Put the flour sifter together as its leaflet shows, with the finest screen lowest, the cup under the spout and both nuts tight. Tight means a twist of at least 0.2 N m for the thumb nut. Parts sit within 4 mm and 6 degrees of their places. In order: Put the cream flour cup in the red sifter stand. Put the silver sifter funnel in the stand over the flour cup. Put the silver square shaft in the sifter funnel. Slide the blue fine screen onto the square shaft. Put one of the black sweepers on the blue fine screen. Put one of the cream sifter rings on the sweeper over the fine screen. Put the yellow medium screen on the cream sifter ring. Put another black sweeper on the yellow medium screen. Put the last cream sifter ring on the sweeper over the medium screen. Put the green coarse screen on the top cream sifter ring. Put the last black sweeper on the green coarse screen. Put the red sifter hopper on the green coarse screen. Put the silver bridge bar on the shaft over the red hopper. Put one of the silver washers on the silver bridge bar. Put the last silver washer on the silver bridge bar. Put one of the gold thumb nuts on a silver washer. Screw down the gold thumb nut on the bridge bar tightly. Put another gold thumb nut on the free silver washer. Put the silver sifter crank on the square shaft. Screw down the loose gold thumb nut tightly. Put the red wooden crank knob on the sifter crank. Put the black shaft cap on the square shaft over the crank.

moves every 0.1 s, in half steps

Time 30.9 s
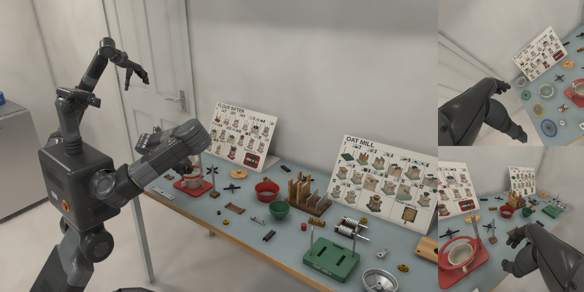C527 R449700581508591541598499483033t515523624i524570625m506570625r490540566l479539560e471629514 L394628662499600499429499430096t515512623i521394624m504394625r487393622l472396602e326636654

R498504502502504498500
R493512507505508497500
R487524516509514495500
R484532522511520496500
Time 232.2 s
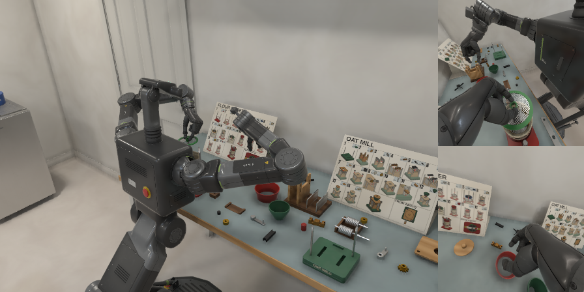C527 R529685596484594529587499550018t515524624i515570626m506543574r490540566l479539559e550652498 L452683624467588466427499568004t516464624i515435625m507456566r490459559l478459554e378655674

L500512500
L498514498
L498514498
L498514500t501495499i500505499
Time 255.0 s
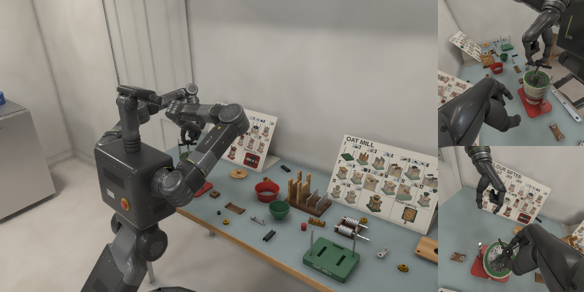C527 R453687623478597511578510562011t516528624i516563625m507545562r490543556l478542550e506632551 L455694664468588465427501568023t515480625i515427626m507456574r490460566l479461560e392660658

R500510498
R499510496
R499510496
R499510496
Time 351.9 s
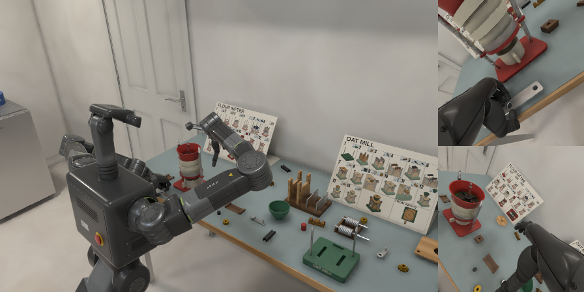C527 R490683573499600500535500594096t513473614i521622614m504622615r487623611l471619591e519643479 L415752611500600500430500429011t517472606i518437608m506457568r490460560l479460554e325676606

L498502500m500500497r500499497l500499498
L498498500
L500492500m500500497l500499498
L500488500
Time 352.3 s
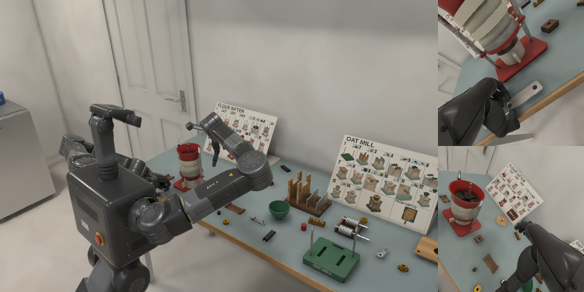C527 R490683573499600500535500594096t513473614i521622614m504622615r487623611l471619591e519643479 L415752611499600499430499429010t518472606i518437608m506456565r491459557l479459552e324675605

L500482498m500499498r499499499
L500480498
L501478496i503514493m500499499l500499499
L500480498
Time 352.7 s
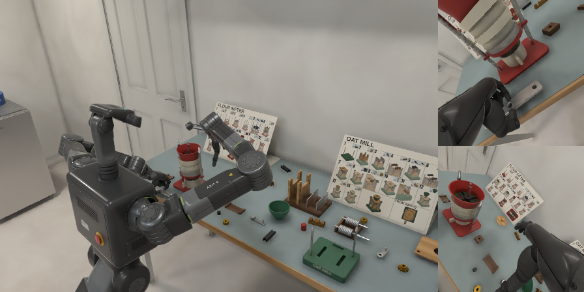C527 R490683573499600500535500594096t513473614i521622614m504622615r487623611l471619591e519643479 L415749612499600499430499429010t518471606i518437609m506455563r490458557l478459551e324675605

L500480498r500498499
L500484498
L500488498
hold
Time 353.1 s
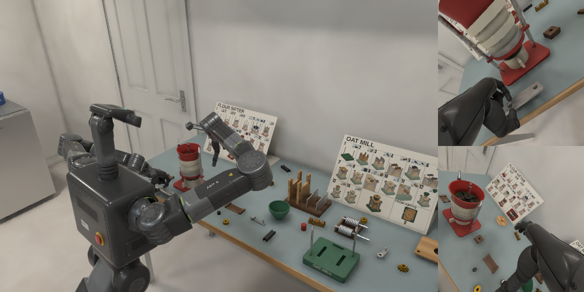C527 R490683573499600500535500594096t513473614i521622614m504622615r487623611l471619591e519643479 L415746612499600499430499429010t518471606i519437609m506455562r490457556l478458551e323674605

L501496496
hold
hold
L502492500t499495497i502513492
L504484501
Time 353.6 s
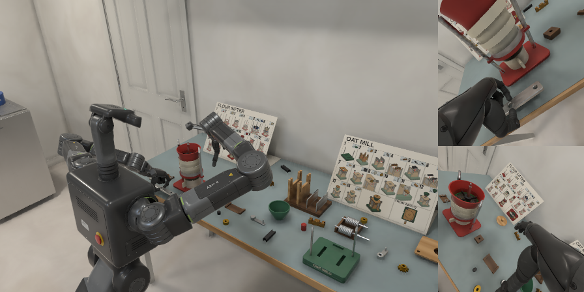C527 R490683573499600500535500594096t513473614i521622614m504622615r487623611l471619591e519643479 L416745612499600499430499429010t518471606i519437609m506455562r490457556l478458551e323674605

L508474503
L507466505
L511460508e504484503
L511456508
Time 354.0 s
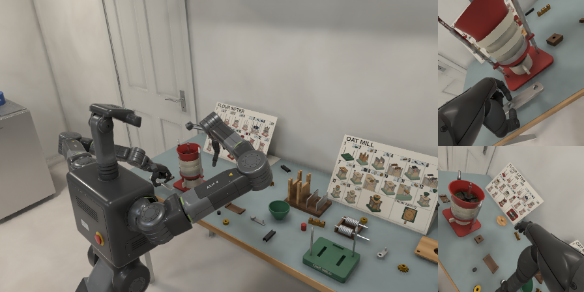C527 R490682573499600500535500594096t513473614i521622614m504622615r487623611l471619591e519643479 L417738614499600499430499429010t518471606i519437609m506455562r490457556l478458551e323672605

L513452508
L511452508
L509452506502500498500
L508452503
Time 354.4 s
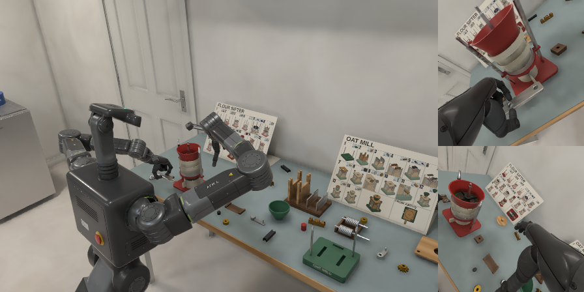C527 R491683573499600500535500594096t513473614i521622614m504622615r487623611l471619591e519643479 L419729615500600500430500429010t518471606i519437609m506455562r490457556l478458551e324670605

L506452501505500497500
L506450499505500497500
L507450497505500497500
L509450497505500497500
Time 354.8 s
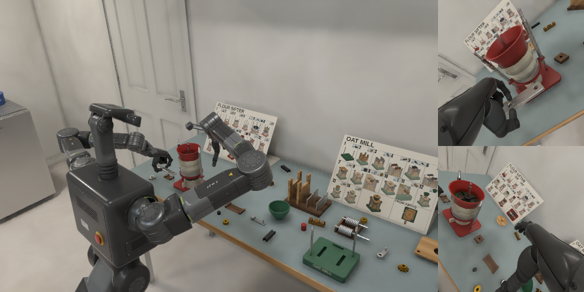C527 R490683573499600500535500594096t513473614i521622614m504622615r487623611l471619591e519643479 L421719616502600503430504429010t518471606i519437609m506455562r490457556l478458551e324668605

L509452497505500497500
L507450497505500497500
L507450497505500497500t499495498i501514491
L507450497505500495500
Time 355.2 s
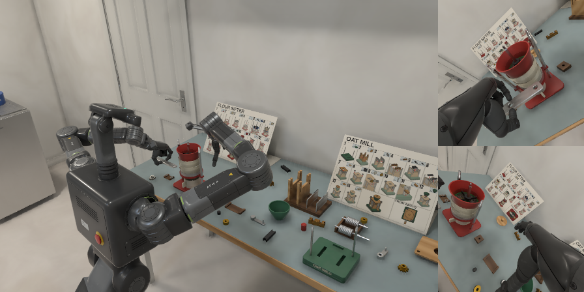C527 R490683573499600500535500594096t513473614i521622614m504622615r487623611l471619591e519643479 L423709616505600506430508429010t518471606i518437609m506455562r490457556l478458551e324667605

L507452497507500497500
L507450495507500497500
L509450495505500497500
L511450496503500496500e510482504
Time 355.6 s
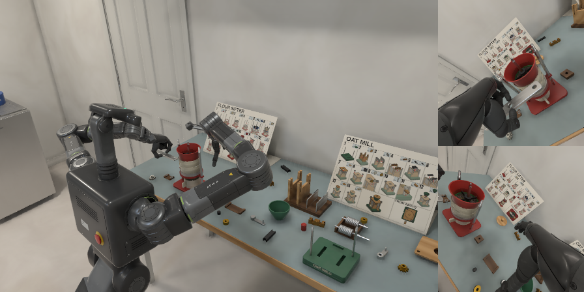C527 R490683573499600500535500594096t513473614i521622614m504622615r487623611l471619591e519643479 L424700616507599510431512429010t518471607i518437609m506455562r490457556l478458551e326665606

L513452494
L515452492
L518456491
L520454491
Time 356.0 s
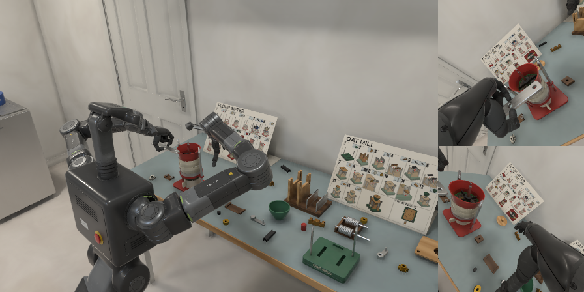C527 R490683573499600500535500594096t513473614i521622614m504622615r487623611l471619591e519642479 L428690615508599510431513429010t518471607i518437609m506455562r490457556l478458551e330661608

L520452491
L519454493e525474506
L523466496
L530476503502500500500
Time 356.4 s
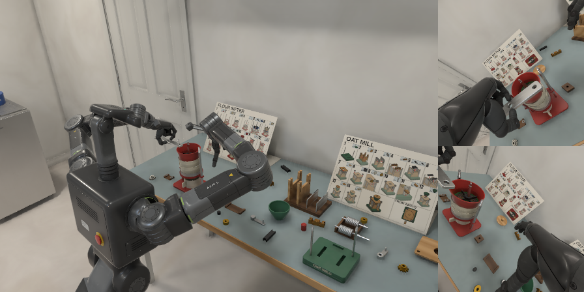C527 R490683573499600500535500594096t513473614i521622614m504622615r487623611l471619591e519643479 L432683615508599510431513429010t518471607i518437609m506455562r490457556l478458551e336656610

L537486508
L541496513
L542498515
L544498515
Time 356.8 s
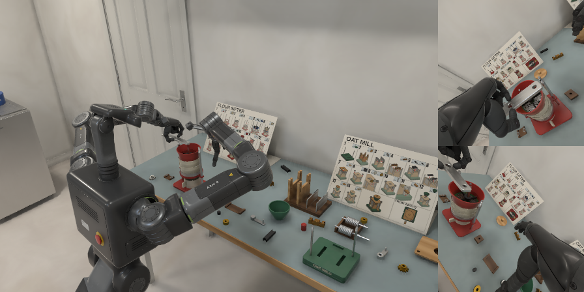C527 R491683573499600500535500594096t513473614i521622614m504622615r487623611l471619591e519643479 L441682618507599511430513429010t518471607i518437609m506455562r490457556l478458551e344654612

L544498515t498495498i503514491
L542498515
L538502514
L535508512
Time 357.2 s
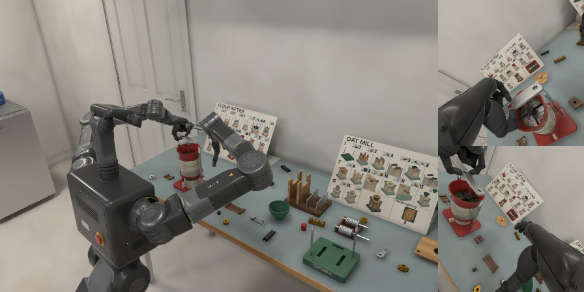C527 R491683573499600500535500594096t513473614i521622614m504622615r487623611l471619591e519643479 L449683622507599511430513429010t517472607i518437609m506455562r490457556l478458551e352653614

L525514508
L515516504
L508512503500500498500
L504508499
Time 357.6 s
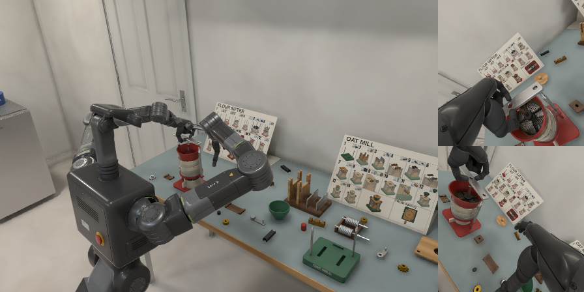C527 R491683573499600500535500594096t513473614i521622614m504622615r487623611l471619591e519643479 L453686624508599511430513429010t517472607i518437609m506455562r490457556l478458551e355654615

L502502498
Le500494498
Re500498500
Le500496500
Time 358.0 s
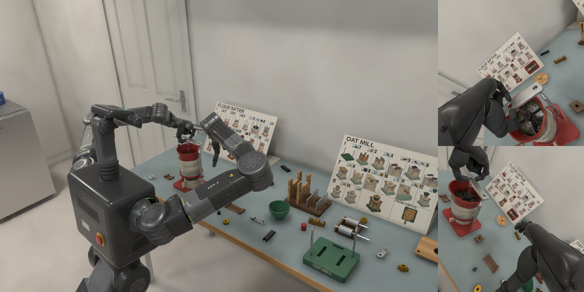C527 R491682573499600500535500594096t513473614i521622614m504622615r487623611l471619591e519644479 L453686624508599511431513429010t517472607i518437609m506455562r490457556l478458551e354654614

hold
hold
hold
L500498498
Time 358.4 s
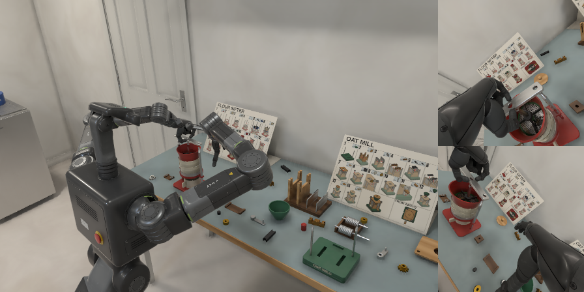C527 R491683573499600500535501594096t513473614i521622614m504622615r487623611l471619591e519642479 L453687624508599511431513429010t517472607i518437609m506455562r490457556l478458551e355654614

L499500496498502498500
L499504494496502497500
L497506495496504497500
L499508496496502497500
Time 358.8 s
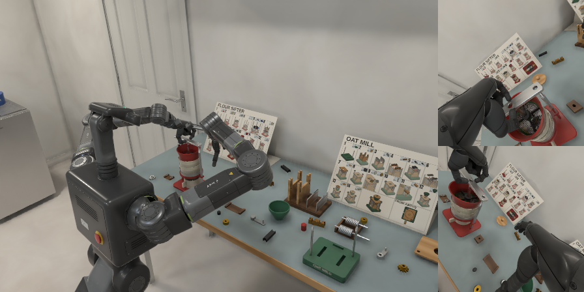C527 R490683573499600500535500594096t513473614i521622614m504622615r487623611l471619591e519642479 L453688624510599508429513430010t517472607i518437609m506455562r490457556l478458551e353655614

L500508498
L500506498
L500504498
L501502496t498495498i503514490
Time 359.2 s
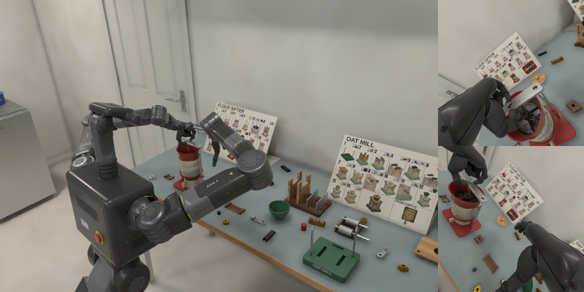C527 R491683573499600500535500594096t513473614i521622614m504622615r487623611l471619591e519642479 L453690624510599508430513430010t517472607i518437609m506455562r490457556l478458551e353656615

L501500496
hold
L498498498
hold
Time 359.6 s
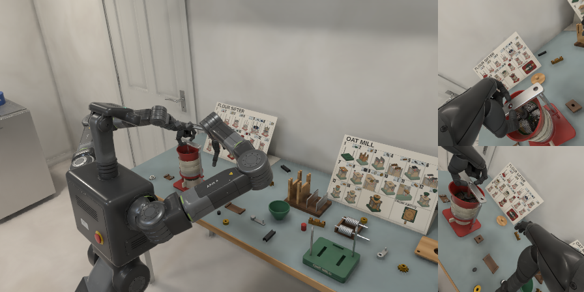C527 R491683573499600500535500594096t513473614i521622614m504622615r487623611l471619591e519642479 L453691624510599508430513430011t516473608i518437608m506455562r490457556l478458551e353656615

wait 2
L501498496
L503498496
L503500496
L501502496
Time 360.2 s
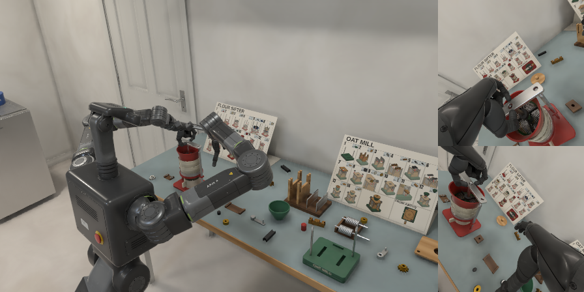C527 R491683573499600500535500594096t513473614i521622614m504622615r487623611l471619591e519642479 L453691623510599508430513430011t516473608i518437608m506455562r490457556l478458551e353656615

L499506496
L498506498
L498506498
L500506498
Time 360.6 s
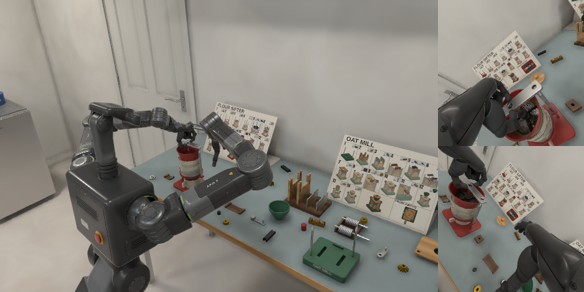C527 R491683573499600500535500594096t513473614i521622614m504622615r487623611l471619591e519642479 L453693623511599508430513430011t516473608i518437608m506455562r490457556l478458551e353657615

L501508496
L501508496
L499506496
hold
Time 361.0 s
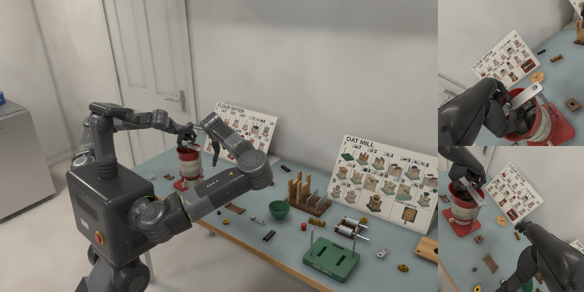C527 R491683573499600500535500594096t513473614i521622614m504622615r487623611l471619591e519642479 L453695623510599508430513430011t516473608i518437608m506455562r490457556l478458551e353658615

hold
L500498498500502500500
hold
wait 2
L499500496
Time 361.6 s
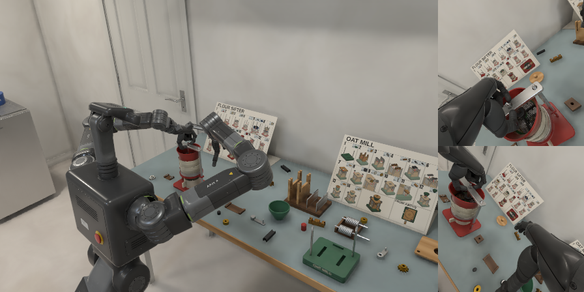C527 R491683573499600500535500594096t513473614i521622614m504622615r487623611l471619591e519642479 L453695623511599507429513431011t516473608i518437608m506455562r490457556l478458551e353658615

L499502496
L498504498
L500504498
L501504496
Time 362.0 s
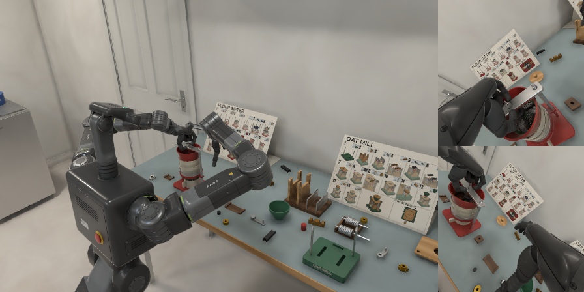C527 R491683573499600500535500594096t513473614i521622614m504622615r487623611l471619591e519642479 L453696623511599507429513431011t516473608i518437608m506455562r490457556l478458551e352659615

L501502496
L499500496
Lt498493496i503513492
hold
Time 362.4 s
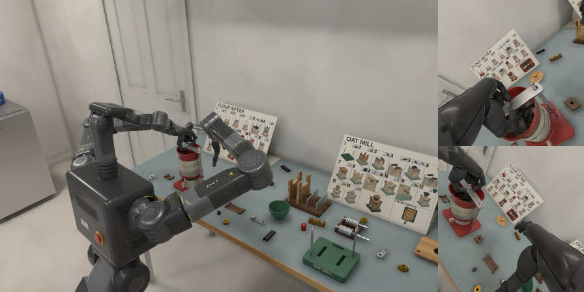C527 R491683573499600500535500594096t513473614i521622614m504622615r487623611l471619591e519642479 L453697623511599508429513431011t516473608i518437608m506455562r490457556l478458551e352659615

hold
Lt499497498i501507496
L501500496t500500501i499500500
Lt500501500i499499500
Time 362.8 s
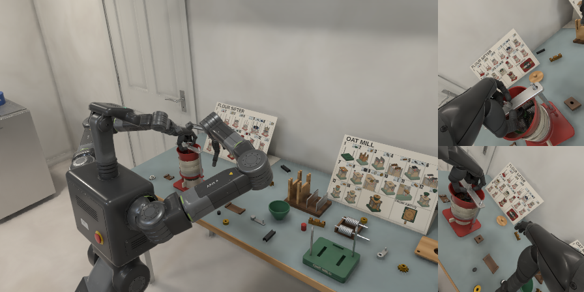C527 R490683573499600500535500594096t513473614i521622614m504622615r487623611l471619591e519642479 L453697623511599508429513431011t517472608i518437608m506455562r490457556l478458551e352659615

L500500498t499502500i499499500
Lt500503500i500498500
Lt499504500i499497500
Lt499507499i499491499m500501504r500502504l500502503
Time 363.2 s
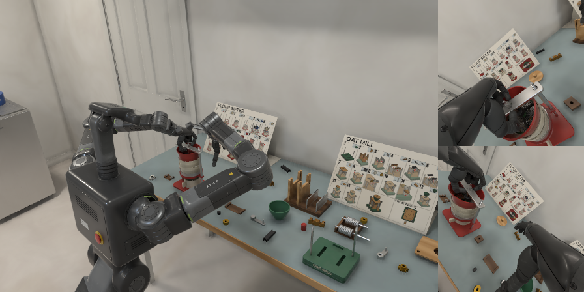C527 R491683573499600500535500594096t513473614i521622614m504622615r487623611l471619591e519642479 L453697623510599507429513431016t516476608i517434608m506455562r490457556l478458551e352659615

Lt500504499i499493500m500501506r500501503
Lt501501499m500499507r500502507l501502506
Li500499500m500500506r500500504l500500504
Lm500500506r500500504l500500503
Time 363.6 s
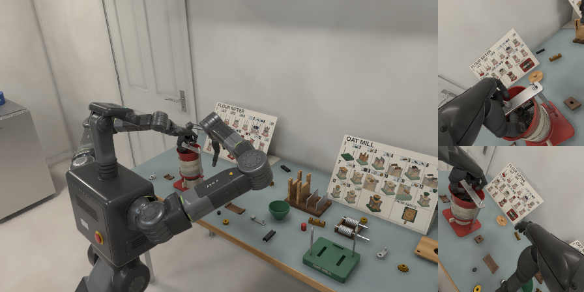C527 R490683573499600500535500594096t513473614i521622614m504622615r487623611l471619591e519642479 L453697623511599507429513431022t517479607i517428608m506455570r490459562l479460556e352659615

Lr500500502l500500502
Lr500500502
Ll500500502
Lr500500502l500500501
L498496498r500501501
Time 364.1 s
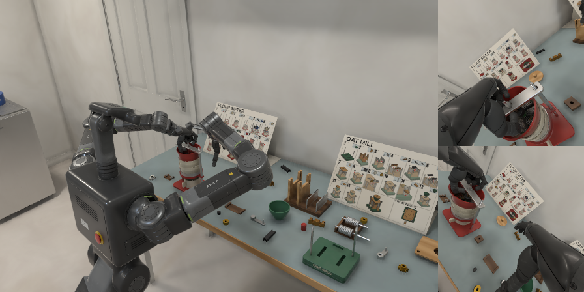C527 R491683573499600500535500594096t513473614i521622614m504622615r487623611l471619591e519642479 L453697623511599507429513431022t517479607i517428608m506456574r490459565l478460559e352659615

L498486498r500501501l501501501
L498472498r500501501
L498454498
L494442501
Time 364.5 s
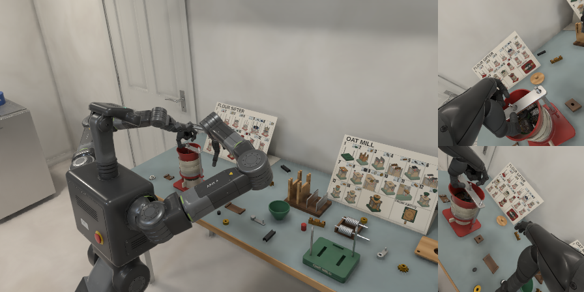C527 R491683573499600500535500594096t513473614i521622614m504622615r487623611l471619591e519642479 L453691624511599507429513431022t517479607i517428608m506456574r490460566l479461560e352657615

L484442510500506502500
L475450518499514504500
L468470525499522506500
L463490529497530508500
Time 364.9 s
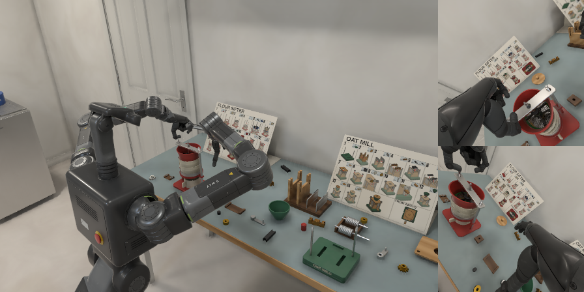C527 R491683573499600500535500594096t513473614i521622614m504622615r487623611l471619591e519642479 L447683628508600506421510439022t517479607i517428608m506456574r490460566l479461560e348656614

L459500530496534510500
L459498530496534510500e467506493
Re500504502 L459498528498536510500
L459498526499536508500e479506495
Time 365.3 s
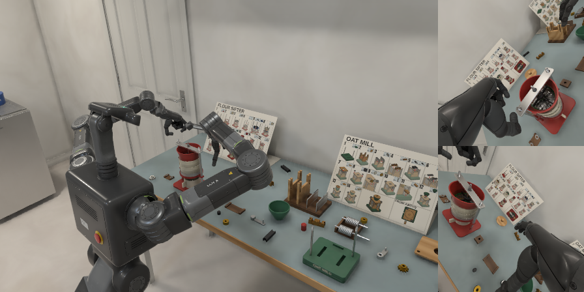C527 R490683573499600500535500594096t513473614i521622614m504622615r487623611l471619591e519642479 L438683634502600502408503461022t517479607i517428608m506456574r490460566l479461560e342658612

L461504526497536508500
L463500527499536506500
L464518523499536504500
L468520521500536498500
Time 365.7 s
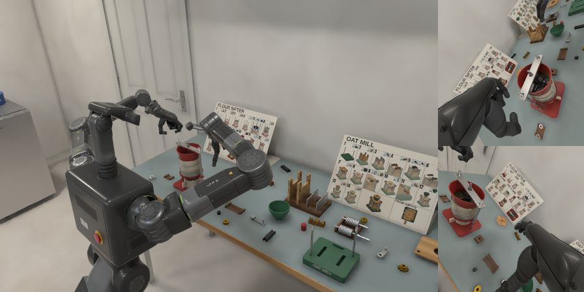C527 R490683573499600500535500594096t513473614i521622614m504622615r487623611l471619591e519642479 L430686640499600500401499486022t517479607i517428608m506456574r490460566l479461560e338660611

L468524521500536498500
L468524521500536498500
L468524521500536498500
L468524521500536498500
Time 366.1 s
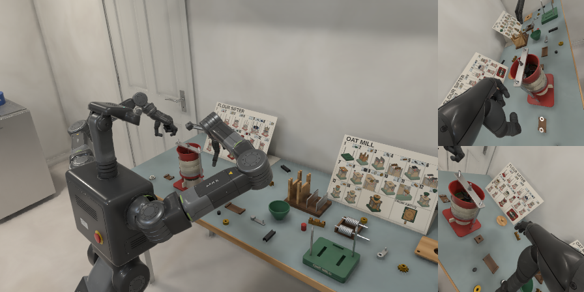C527 R490683573499600500535500594096t513473614i521622614m504622615r487623611l471619591e519642479 L424691645501600500401501512022t517479607i517428608m506456574r490460566l479461560e337663611

L468524521500536500500
L471524520500536500500
L471526518500536498500
L473532516500534498500
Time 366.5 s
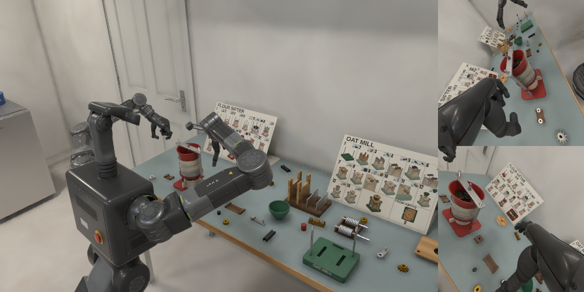C527 R491683573499600500535500594096t513473614i521622614m504622615r487623611l471619591e519642479 L417697649503600500407503537022t517479607i517428608m506456574r490460566l479461560e339665612

L482550511500530500500
L491568505500526500500e513516506
L496580499500522500500
L498582498500520498500
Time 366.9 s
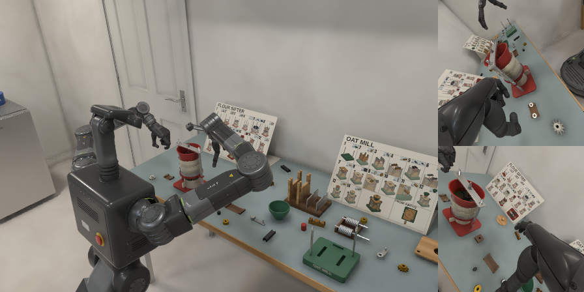C527 R491683573499600500535501594096t513473614i521622614m504622615r487623611l471619591e519644479 L415712651503600499416503554022t517479607i517428608m506456574r490460566l479461560e341669613

L501576496500520498500
L497576495500518498500
L497566495498516500500
L498554498500514500500
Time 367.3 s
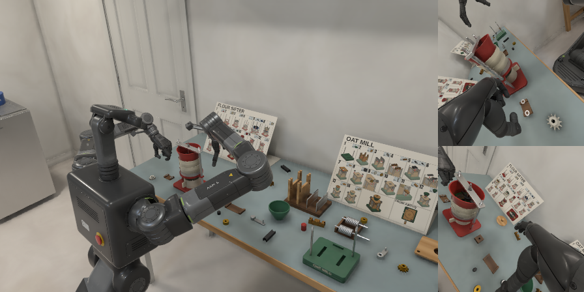C527 R490683573499600500535500594096t513473614i521622614m504622615r487623611l471619591e519643479 L415727651504600497423505564022t517479607i517428608m506456574r490460566l479461560e344675614

L500536498500510500500
L500520498500506500500e510502500
L500506498
L501500496
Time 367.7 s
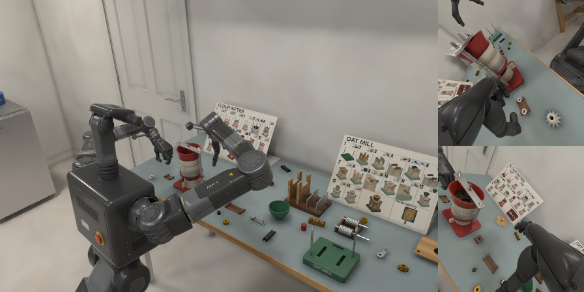C527 R490683573499600500535500594096t513473614i521622614m504622615r487623611l471619591e519643479 L415732651504600497426505567022t517479607i517428608m506456574r490460566l479461560e347676614

hold
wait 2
Lt500500501i500499502
Lt501505508i499493510
Lt501516516i498480517
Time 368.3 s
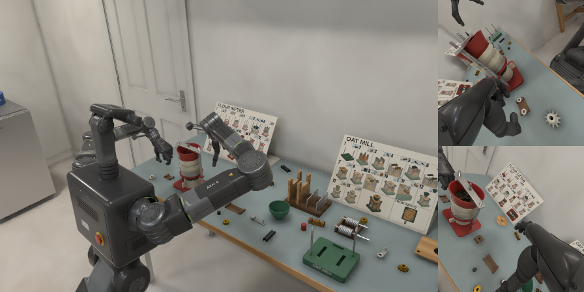C527 R491683573499600500535500594096t513473614i521622614m504622615r487623611l471619591e519643479 L415732651504600497426505567024t517479609i516425611m506456574r490460566l479461560e347676614

Lt501527516i498474514
Lt498528508i500479506
Li501489500
Li501494499
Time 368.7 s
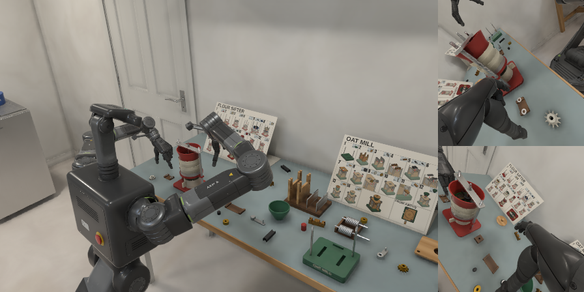C527 R490683573499600500535500594096t513473614i521622614m504622615r487623611l471619591e519643479 L415732651504600497426505567067t516509624i515398625m506456574r490460566l479461560e347676614

hold
Lt499501500
hold
hold
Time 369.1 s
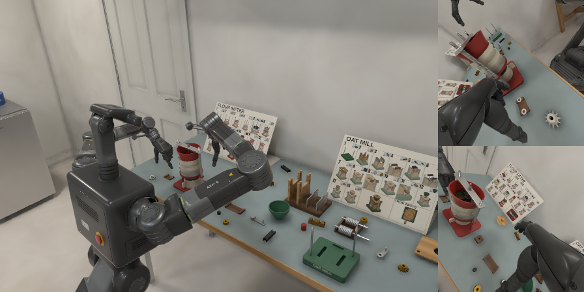C527 R490683573499600500535500594096t513473614i521622614m504622615r487623611l471619591e519643479 L415732651504600497426505567072t515512623i515395624m506456574r490460566l479461560e347676614

hold
L500500498t500499501i500502501
L500502498t500493501i499507501
L501506496t500489501i500512501
